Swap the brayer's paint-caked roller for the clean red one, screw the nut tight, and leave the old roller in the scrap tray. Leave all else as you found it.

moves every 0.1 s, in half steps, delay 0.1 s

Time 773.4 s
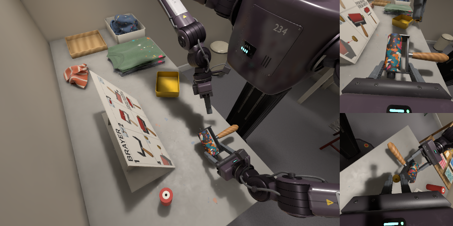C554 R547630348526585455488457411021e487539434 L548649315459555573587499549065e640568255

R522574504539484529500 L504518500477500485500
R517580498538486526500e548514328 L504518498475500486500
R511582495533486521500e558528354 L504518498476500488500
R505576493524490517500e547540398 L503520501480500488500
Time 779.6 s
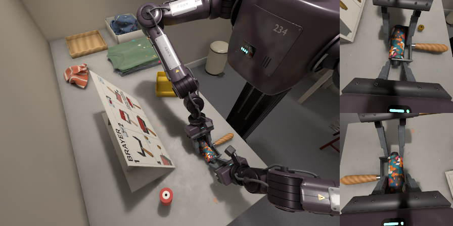C554 R543661321528582450413500451054e487569412 L551660305472582550587500549034e636570254

R501498502500500500460 L501498502500500500500
L501498502
hold
R501498502500500500490
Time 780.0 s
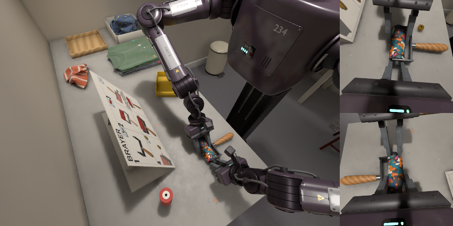C554 R543661321528582450413500451043e487568412 L551661305472582550588500548020e636571254

R501498502500500500490
R501498502498500501490
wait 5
L502498499
L506498495
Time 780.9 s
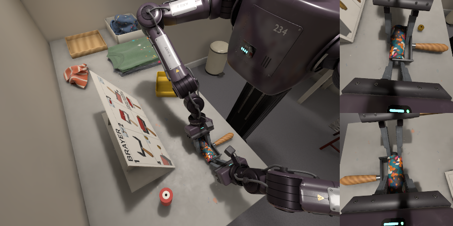C554 R543661320528582450413500451043e487569412 L551661305473582550588500548020e636570254

L512498485
L516498474
L522498464
L528498457
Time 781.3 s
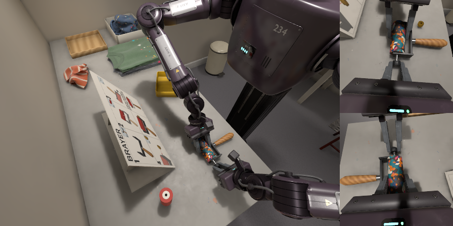C554 R543661320528582450413500451043e487569412 L554660301472582550588500548020e638568254

L529500452503500501500
L529500452
L529498452
L529498452
